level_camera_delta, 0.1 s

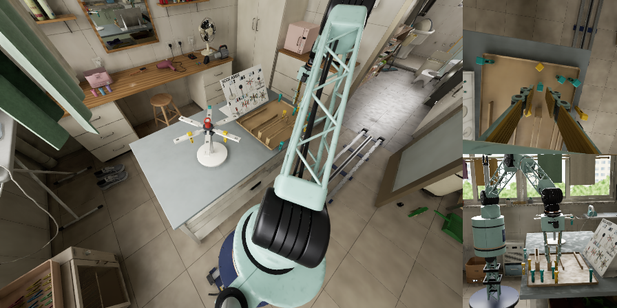R 500 675 1017, -2 100 -2, 64 0 -77, 34. Base. Camera 1643, 0 79 61, 100 0 0

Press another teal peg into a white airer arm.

R501510501502500498500 B500500500
